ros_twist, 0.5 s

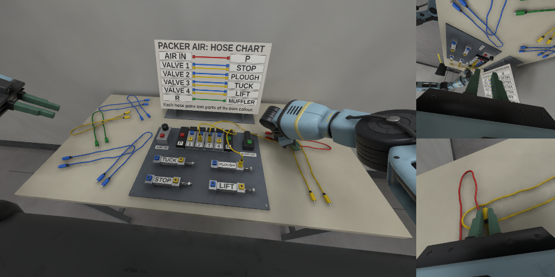R 588 -355 19, -10 -74 -67, -99 15 -1, 12. L 469 516 252, 25 -70 -67, 94 34 0, 25. Base. Head 5 50. Camera 174 8 523, 64 6 -76, 9 -100 0

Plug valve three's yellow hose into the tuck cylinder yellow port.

right_twist: {linear: {x: -0.004, y: 0.010, z: 0.111}, angular: {x: 0.05, y: -0.03, z: -0.01}}
right_gripper: {position: 0.000}
left_twist: {linear: {x: 0.000, y: 0.000, z: 0.000}, angular: {x: 0.00, y: 0.00, z: 0.00}}
left_gripper: {position: 0.025}
cmd_vel: {linear: {x: 0.000, y: 0.000}, angular: {z: 0.000}}
head: {pan: 0.00, tilt: 0.00}
